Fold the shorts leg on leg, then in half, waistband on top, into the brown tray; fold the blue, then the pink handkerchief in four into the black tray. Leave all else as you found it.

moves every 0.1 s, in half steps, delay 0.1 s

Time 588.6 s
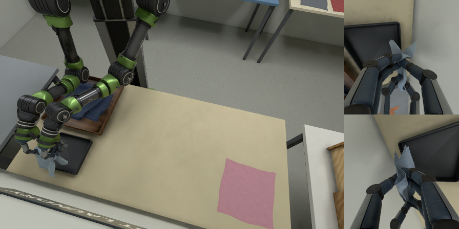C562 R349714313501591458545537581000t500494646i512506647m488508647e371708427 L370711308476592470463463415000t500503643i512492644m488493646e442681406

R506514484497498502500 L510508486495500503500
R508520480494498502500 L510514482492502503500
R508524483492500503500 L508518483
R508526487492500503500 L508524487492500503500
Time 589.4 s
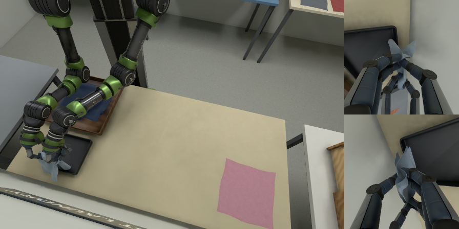C562 R351721309500589454544541580000t500494646i512506647m488508647e371708429 L372717304474590465464458417000t500503643i512492644m488493646e445683407

R507520522497500502500 L509522525
R507518529 L510518529
R508512533 L511516536498500501500
R509512535497500499500 L511514538
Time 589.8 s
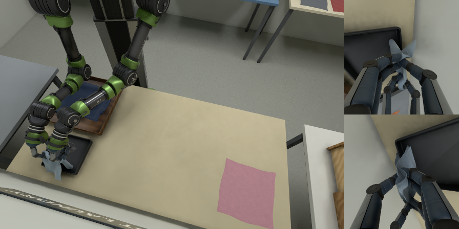C562 R352725311500588452543543579000t500494646i512506647m488508647e372709434 L373721307474589464464456418000t500503643i512492644m488493646e447687410

R508512533 L512518540498500501500
R508514533497502499500 L511518538497500499500
R505514530497502502500 L509520535496500501500
R505516530 L508520531
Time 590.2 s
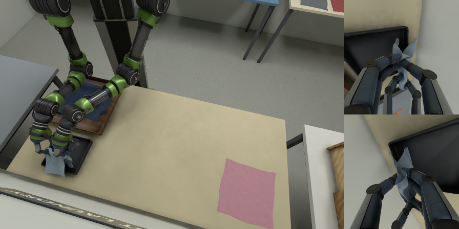C562 R353727316500587451544544578000t500494646i512506647m488508647e373710440 L374724313473589463464455418000t500503643i512492644m488493646e449692415

R505512523497500502500 L508516526
R505510518 L508510519498500501500
L506506513
L504504507
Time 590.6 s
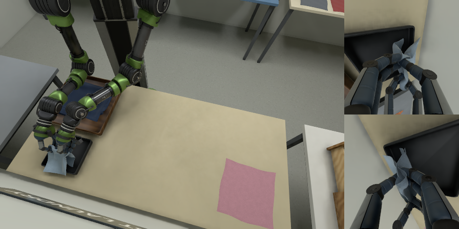C562 R354730320499587450543546578000t500494646i512506647m488508647e374711445 L375727317473588461464454419000t500503643i512492644m488493646e451695419

hold
hold
hold
R500500507 L502498506
R500502512497500499500 L502502511497500499500
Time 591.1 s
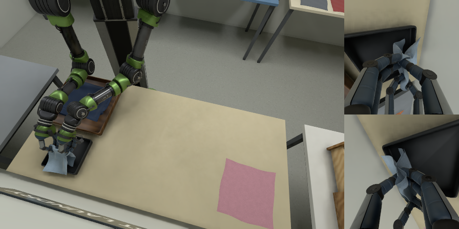C562 R354731321499586450543546578000t500494646i512506647m488508647e374711446 L375728317473588461464453419000t500503643i512492644m488493646e452695420

R502508518496500501500 L505508518496498501500
R505512523494500502500 L507516524494500502500
R505516526494500502500 L509520528494500502500
R506518527494500502500 L510522529494500502500
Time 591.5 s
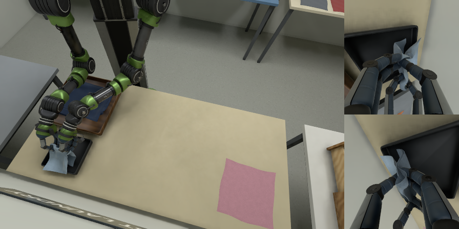C562 R354732323499586448543547577000t500494646i512506647m488508647e375711449 L375729320473587460465452420000t500503643i512492644m488493646e453697422

R506518527494500502500 L510524529494500502500
R506520527492500503500 L509526528494500502500
R506520527492500503500 L509528528492500503500
R505520526491502501500 L509528528491500501500
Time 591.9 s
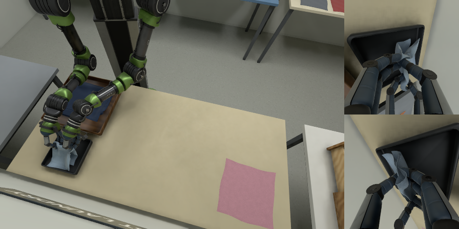C562 R355735327498584445543550575000t500494646i512506647m488508647e376711455 L376733324472586457465449421000t500503643i512492644m488493646e456700427

R506520527491502501500 L509528528491500501500
R506518527 L507526529
R505518530494500502500 L509526528494500502500
R504516528 L509522528
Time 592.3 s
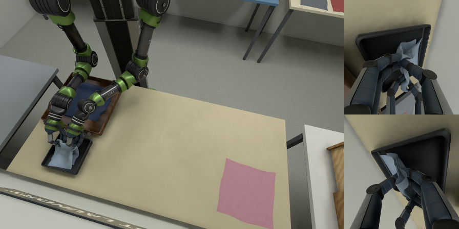C562 R356739331497581442543554573000t500494646i512506647m488508647e376711461 L377738328471583453466445424000t500503643i512492644m488493646e458702431

R505512526497500502500 L509520525
R503508519 L506514520
R502504513498500501500
hold
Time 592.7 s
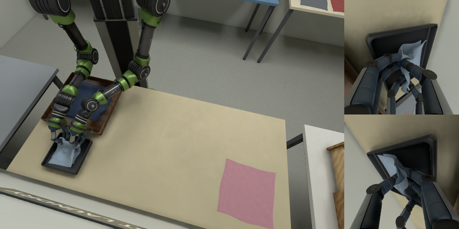C562 R357741335497580440542555572000t500494646i512506647m488508647e377710466 L378741332470582452466443425000t500503643i512492644m488493646e461704435

hold
hold
R499496498504502499500t500529482i500478488m500477488 L504500502
R498494497511502498500t500520488i500486492m500484492
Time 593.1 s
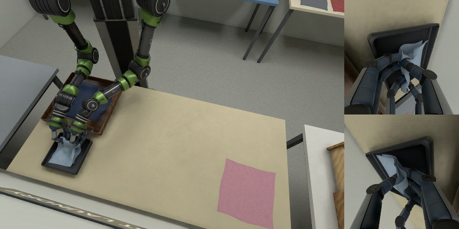C562 R357742335497580440542555572000t500494646i512506647m488508647e377710467 L378741332470582451466443425000t500503643i512492644m488493646e461704435

R496492491520502494500t500501496i500501497m500499497
R495492489529500493500t500488499i500512499m500509499
R494492487537500490500t500485501i500513501m500511500
R496494486541500490500t500486502i500512502m500511501
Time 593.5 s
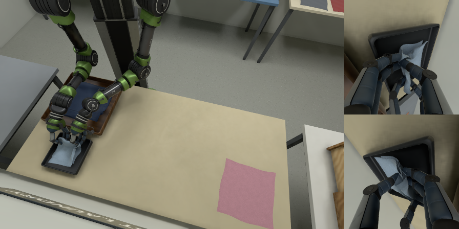C562 R356742334499586450544546577008t500488644i512512645m488513646e377711462 L378742332471582452466444425000t500503643i512492644m488493646e461704435

R497496485543500489500t500494501i500505501m500505500 L499498503498500501500
R497496485544498487500t500499500m500501500
R497498488544498487500t500501500m500499500
R498498489544500487500
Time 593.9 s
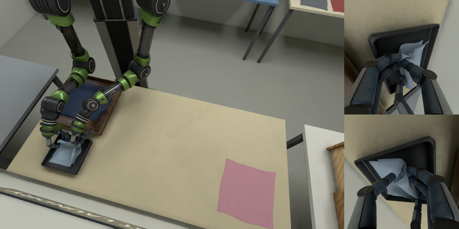C562 R355742332505596472546523586024t500479646i512519647m488520647e375711448 L378742332470582451466443425000t500503643i512492644m488493646e461705435

R497500492543500489500
R498500494543500489500
R499502496543500489500
R501502494538500489500
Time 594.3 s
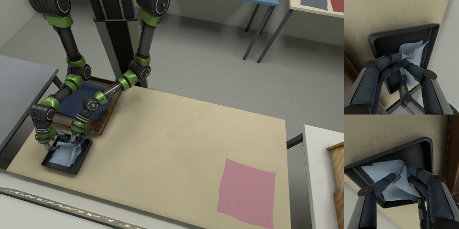C562 R355743331511599496547498588023t500480646i512519647m488519647e372709433 L378742332470582451466443425000t500503643i512492644m488493646e461705435

R501502497532500491500
R502500499524500493500
hold
R501498502
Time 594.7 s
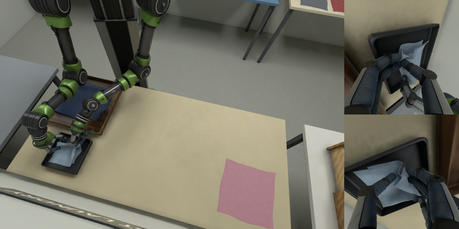C562 R355743331516598513546480586023t500480646i512519647m488519647e370706422 L378742332470582451466443425000t500503643i512492644m488493646e461705435

R501498502503500501500
hold
hold
hold
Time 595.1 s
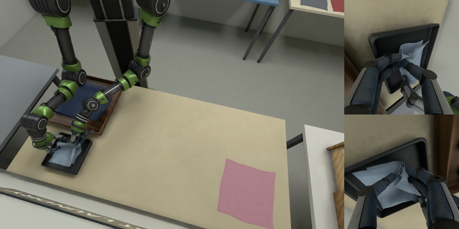C562 R355743331516597516546479586023t500480646i512519647m488519647e369706420 L378742333470582451466443425000t500503643i512492644m488493646e461705435

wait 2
R506498501
hold
R506498501
hold
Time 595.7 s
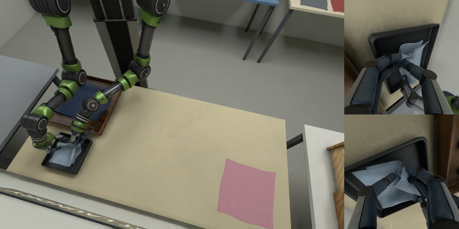C562 R355743330516597515546479586023t500480646i512519647m488519647e369705420 L378742332470582451466443425000t500503643i512492644m488493646e461705435

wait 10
Rt500502500i500498500m500498500
Rt500505500i500495500m500495500
Rt500505500i500495500m500495500
Rt500505500i500495500m500495500
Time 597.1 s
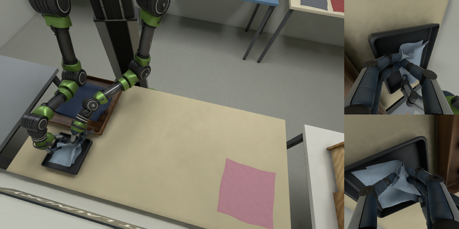C562 R355743330516597516546479586017t500483646i512516647m488517647e369705420 L378742332470582451466443425000t500503643i512492644m488493646e461705435

Rt500505500i500495500m500495500
Rt500505500i500495500m500495500
Rt500505500i500495500m500494500
Rt500505500i500494500m500494500
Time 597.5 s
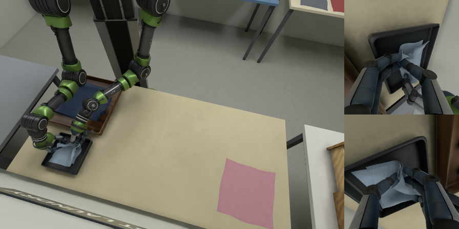C562 R355743330516597516546479586006t500489646i512511647m488511647e369705420 L378742332470582451466443425000t500503643i512492644m488493646e461705435

Rt500505500i500494500m500494500
Rt500506499i500494499m500493499
Rt500507499i500493499m500492499
Rt500505498i500495498m500495498
Rt500516492i500486494m500486493
Rt500527484i500478488m500478488
Rt500532480i500474485m500473485
Ri500474486m500474486
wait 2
R500494500 L503494501
R501490497497500499500 L502488496502500499500
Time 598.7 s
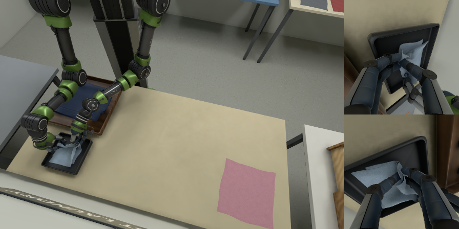C562 R355743330516597516546479586000t500491647i512507648m488507648e369705420 L378742332470582451466443425000t500503643i512492644m488493646e461705435

R499484496494500502500 L502480492
R500480493489500502500 L498474487
R499476491486500504500 L499468484504500499500
R498472489482500505500 L497464481
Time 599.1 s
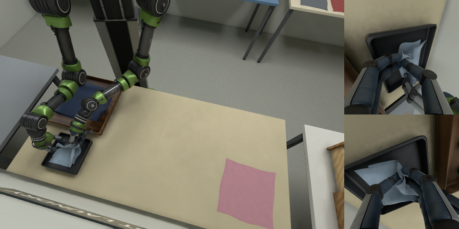C562 R355742330516598513546481587000t500491647i512507648m488507648e369706420 L378739331471582452466444425000t500503643i512492644m488493646e460704434

R498470487478500507500 L497460478506500498500
R498468487476500507500 L496462476
R498470487474500508500 L495462474506500498500
R498470487471500507500 L496464472506500498500
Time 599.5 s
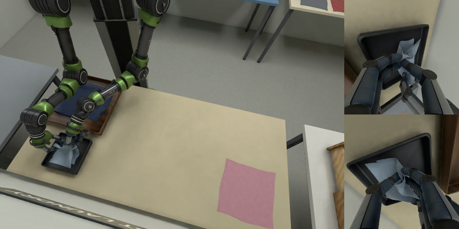C562 R355737327513599502547492588000t500491647i512507648m488507648e370706423 L377734327471584454466446423000t500503643i512492644m488493646e458702430

R497470485471500507500 L496464472506500498500
R497472485471500507500 L495464470506500498500
R496472483471500507500 L495464470506500498500
R498472482469500508500 L495466470506500498500
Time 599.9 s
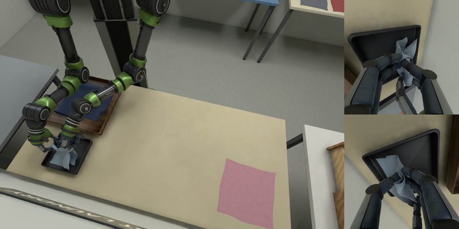C562 R354733324509599486547508588000t500491647i512507648m488507648e371708427 L376728322472586457465449421000t500503643i512492644m488493646e455699425

R497474481471500510500 L495468467506500498500
R497474481472500509500 L495468467506500498500
R496478479474500508500 L494472466506500498500
R496480479476500507500 L494476468506500498500
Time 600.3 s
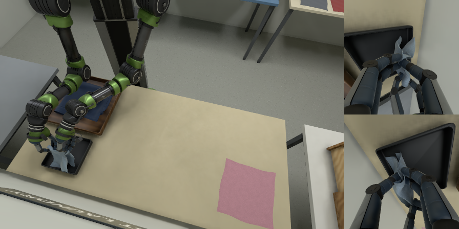C562 R353728320505596471546524586000t500491647i512507648m488507648e372709432 L375723317473588460465453419000t500503643i512492644m488493646e451695420

R497486485482500505500t500529482 L497484478
hold
hold
L501496502
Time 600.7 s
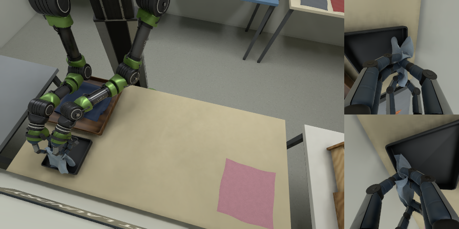C562 R352726317502592461545534583000t500493646i512505647m488506647e372710434 L374721313474589463464455418000t500503643i512492644m488493646e449691415

hold
hold
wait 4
R501496497 L501496497
R500494493498500501500 L501494490
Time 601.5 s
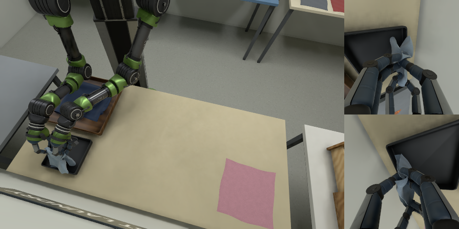C562 R352726317502592460545535582000t500493646i512505647m488506647e372710434 L374721312474589463464455418000t500503643i512492644m488493646e449691415

R497494485496500501500 L497492481503500501500
R497492481492500503500 L495490474
R496492479491500501500 L493490471504502499500
R497492478489500502500 L495490470
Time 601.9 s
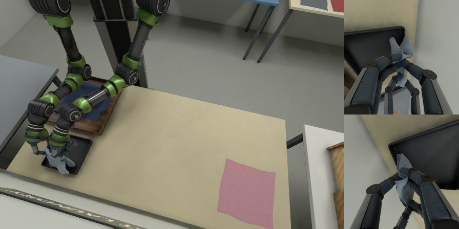C562 R352725315502591458545537582000t500493646i512505647m488506647e372709433 L373720310474589463464456418000t500503643i512492644m488493646e447689412

R497494481 L494492473
R498494482 L497494478503500501500
L498496487
R499496496498502501500
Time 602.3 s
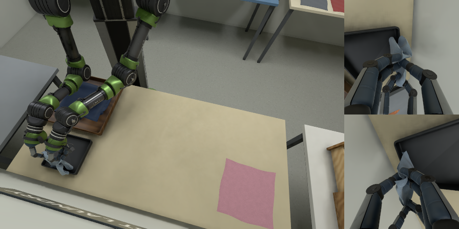C562 R351725311501589455544540580000t500493646i512505647m488506647e372709431 L372719305474590465464457417000t500503643i512492644m488493646e445684408

hold
hold
hold
hold
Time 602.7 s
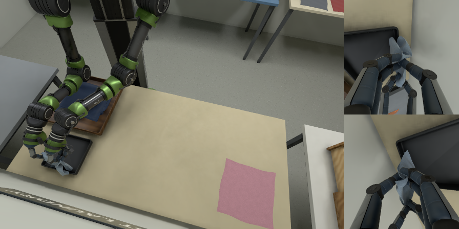C562 R351724310500589454545541580000t500493646i512505647m488506647e372709431 L372719304474590466464458417000t500503643i512492644m488493646e445683407

L501498502
hold
R502498503
R503500505 L503500505
R503502508498500501500 L504504509
R504506509 L504508514
R503510512 L507512517497500499500
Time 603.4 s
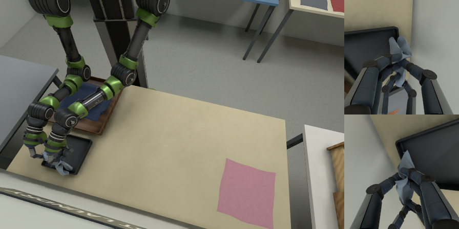C562 R351725310500589454545541580000t500493646i512505647m488506647e372709431 L372719304474590466464458417000t500503643i512492644m488493646e445684407

R505514516496500501500 L507516522
R505516518 L509520525496500501500
R507518522496498501500 L508522526
R507518522497498502500 L509522528496500501500
